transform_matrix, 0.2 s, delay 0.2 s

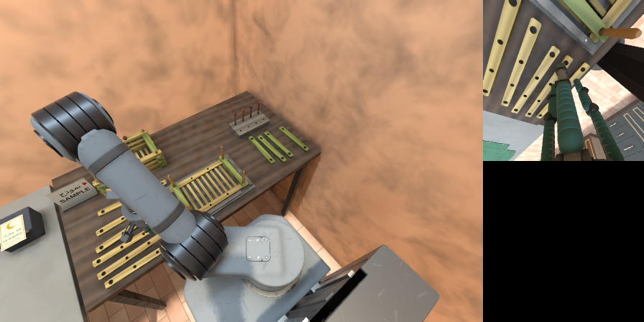R 401 197 76, 0 0 -100, -20 -98 0, 47. Base. Camera -1 126 862, 48 -35 -80, -59 -80 0
matrix: 0.981 -0.195 0.002 0.401 -0.195 -0.981 -0.004 0.197 0.003 0.003 -1.000 0.076; gripper: 0.047
base: 0.000 0.000 0.000

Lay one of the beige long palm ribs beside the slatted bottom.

matrix: 0.993 0.121 0.003 0.375 0.121 -0.993 -0.005 0.238 0.002 0.006 -1.000 0.074
